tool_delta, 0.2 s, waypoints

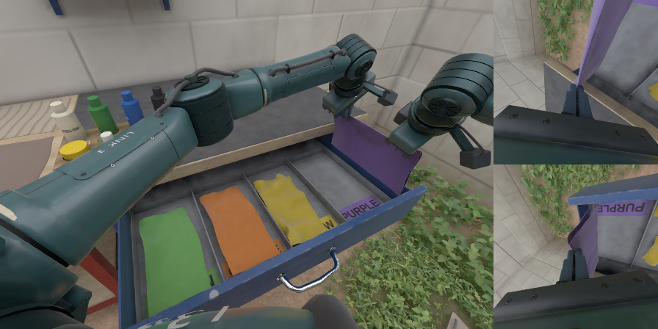R 347 269 370, 36 80 49, -75 55 -36, 2. L 271 273 526, 36 79 49, -75 56 -35, 2. Base. Head 19 41. Camera 1177, 0 66 75, 100 0 0

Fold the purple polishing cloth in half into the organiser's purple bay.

R508509528502500500498 L509509529501500500502 B500500500
